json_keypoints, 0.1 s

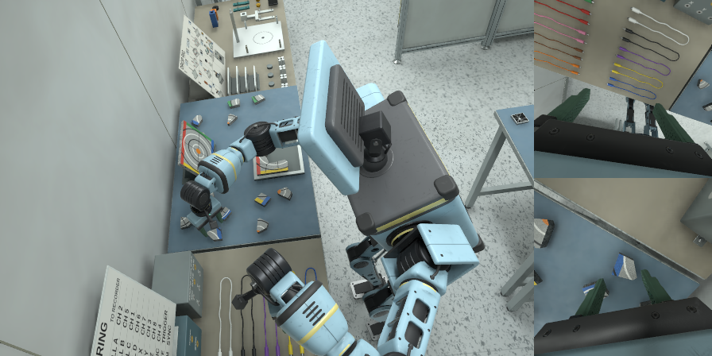R 612 -149 920, 0 0 -100, 83 56 0, 62. L 418 271 1172, -1 0 -100, 0 -100 0, 110. Base. Camera 372 616 2158, 1 -59 -80, -97 19 -15
{"right": {"points": [611.5, -148.9, 1040.2, 577.5, -171.8, 920.1, 645.5, -125.6, 920.2]}, "left": {"points": [419.0, 271.0, 1292.3, 418.2, 206.0, 1172.4, 418.2, 336.0, 1172.3]}, "base": [0.0, 0.0, 0.000]}

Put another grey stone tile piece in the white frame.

{"right": {"points": [611.5, -148.9, 1027.1, 577.5, -171.9, 907.1, 645.5, -125.6, 907.2]}, "left": {"points": [419.1, 271.2, 1292.3, 418.3, 206.1, 1172.3, 418.3, 336.1, 1172.2]}}
